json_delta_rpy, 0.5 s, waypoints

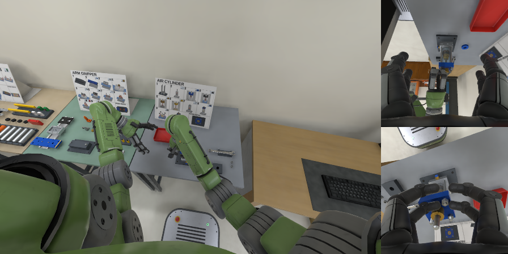R 417 110 152, 0 0 -100, 26 97 0, 14, tips 18 -15 131, 18 15 131, -18 15 131, -18 -15 131. L 449 281 201, 0 -65 -76, 100 0 0, 126, tips 18 74 147, 18 -74 147, -18 -74 147, -18 74 147. Base. Camera 106 13 835, 58 8 -81, 14 -99 0

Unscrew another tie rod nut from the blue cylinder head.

{"right": {"position": {"x": 3.5, "y": 7.3, "z": 0.4}, "rotation": {"roll": -0.1, "pitch": 0.1, "yaw": -24.3}, "grip": 0.12, "thumb": {"thumb_x": 0.0, "thumb_y": -0.6, "thumb_z": 0.2}, "index": {"index_x": 0.0, "index_y": 0.9, "index_z": 0.1}, "middle": {"middle_x": 0.0, "middle_y": 0.9, "middle_z": 0.0}, "ring": {"ring_x": 0.0, "ring_y": -0.9, "ring_z": 0.0}}, "left": {"position": {"x": -0.2, "y": 0.1, "z": 0.0}}, "base": {"forward": 0.0, "left": 0.1, "turn_left": 0.0}}
